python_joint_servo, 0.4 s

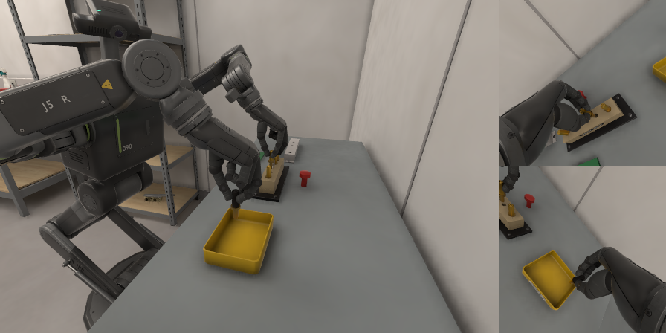R joints 113 54 -82 96 88 -72 19, 572 -232 144, 0 0 -100, 90 43 -1, 4, tips 15 36 124, 23 56 125, 6 55 125, -10 43 56, -22 42 51. L joints 134 25 -112 103 81 -71 85, 549 69 113, 0 0 -100, -100 -10 0, 3, tips 15 -37 124, 24 -53 125, 6 -57 126, -10 -43 56, -22 -42 51. Torso joints 177. Base. Camera 726 -554 351, -33 85 -40, 93 36 0
right.servo_j([1.971, 0.937, -1.434, 1.674, 1.540, -1.265, 0.325])
right.gripper.move(0.004)
right.move_thumb(0.015, 0.036, 0.124)
right.move_index(0.023, 0.056, 0.125)
right.move_middle(0.006, 0.055, 0.125)
right.move_ring(-0.010, 0.043, 0.056)
right.move_little(-0.022, 0.042, 0.051)
left.servo_j([2.338, 0.441, -1.963, 1.797, 1.411, -1.234, 1.480])
left.gripper.move(0.003)
left.move_thumb(0.015, -0.037, 0.124)
left.move_index(0.024, -0.053, 0.125)
left.move_middle(0.006, -0.057, 0.126)
left.move_ring(-0.010, -0.043, 0.056)
left.move_little(-0.022, -0.042, 0.051)
torso.move(0.177)
base.move(0.000, 0.000, 0.000)

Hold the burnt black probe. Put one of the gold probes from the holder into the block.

right.gripper.move(0.000)
right.move_thumb(0.014, 0.045, 0.121)
right.move_index(0.022, 0.052, 0.124)
right.move_middle(0.005, 0.049, 0.123)
right.move_little(-0.021, 0.041, 0.052)
left.gripper.move(0.000)
left.move_thumb(0.015, -0.048, 0.121)
left.move_index(0.022, -0.049, 0.124)
left.move_middle(0.006, -0.050, 0.122)
left.move_little(-0.021, -0.041, 0.051)
